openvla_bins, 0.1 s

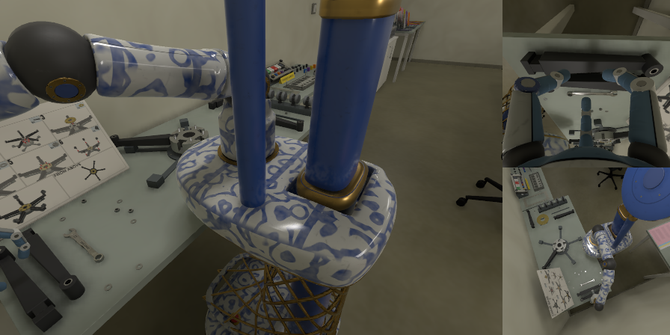R -493 201 493, 16 69 70, -46 -58 67, 56, tips 0 -36 146, 31 18 146, -31 18 147. Base. Camera 1296, -3 -83 -56

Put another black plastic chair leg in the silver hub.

128 132 130 128 128 128 99 128 128 128 128 128 128 128 128 128 128 128 128
